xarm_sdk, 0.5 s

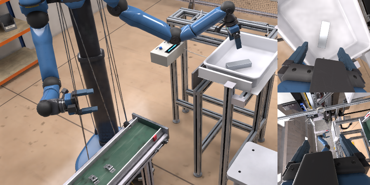R 578 29 333, 0 100 0, 0 0 -100, 94. L 201 847 289, -1 26 -97, 100 2 0, 94. Camera 1808 184 1276, -79 4 -61, 13 99 -11
right.set_servo_cartesian([577.6, 29.4, 333.1, -90.0, -0.2, -0.1])
right.set_gripper_position(850)
left.set_servo_cartesian([200.8, 846.6, 289.1, 180.0, -14.8, 91.4])
left.set_gripper_position(850)

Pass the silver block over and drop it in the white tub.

finish()
